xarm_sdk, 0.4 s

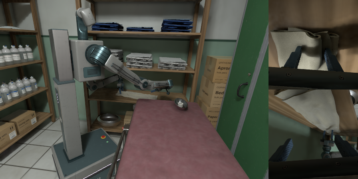R 759 -73 696, -4 86 -51, -95 -18 -24, 96. L 592 329 575, 6 -8 -100, 85 53 1, 52. Camera -333 -1102 1199, 58 74 -33, 79 -61 2
right.set_servo_cartesian([758.6, -72.8, 696.0, -154.6, 56.0, -57.7])
right.set_gripper_position(742)
left.set_servo_cartesian([592.5, 328.6, 574.7, 179.3, 5.5, 122.2])
left.set_gripper_position(401)

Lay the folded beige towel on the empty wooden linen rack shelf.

right.set_servo_cartesian([723.0, -141.8, 743.9, -173.6, 64.7, -77.2])
left.set_servo_cartesian([591.5, 329.1, 570.8, 179.8, 5.3, 121.8])
